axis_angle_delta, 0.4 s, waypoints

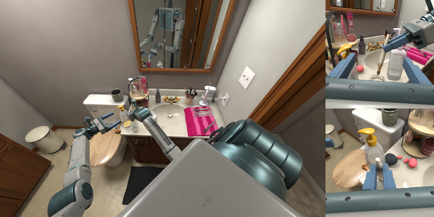R 686 -268 242, 82 0 -57, 0 -100 0, 11. L 706 -157 254, 3 -100 -5, -100 -3 0, 94. Camera 117 -56 846, 52 -48 -71, -67 -74 0

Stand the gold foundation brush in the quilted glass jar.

right position: -2.7 0.0 -1.2; rotation: 0.01 -1.00 0.00 10.5; gripper: 0.9
left position: -0.1 0.0 0.1; rotation: 0.98 -0.11 0.13 0.4
